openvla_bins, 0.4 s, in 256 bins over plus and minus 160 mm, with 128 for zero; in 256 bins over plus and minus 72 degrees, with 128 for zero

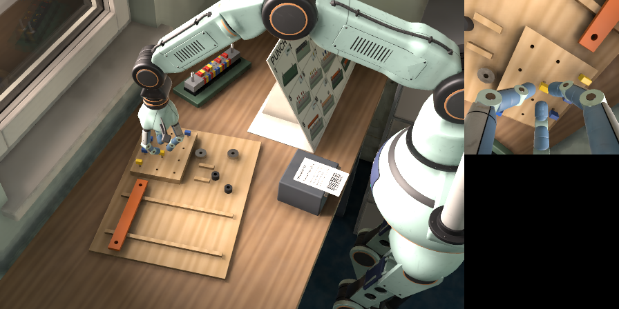R -174 -24 1443, 0 66 75, -97 -17 15, 20, tips 0 -18 147, 16 9 147, -16 9 147. Base. Camera 1149, 1 -66 -75

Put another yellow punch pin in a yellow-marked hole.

128 134 135 128 128 128 35 128 128 128 128 128 128 128 128 128 128 128 128
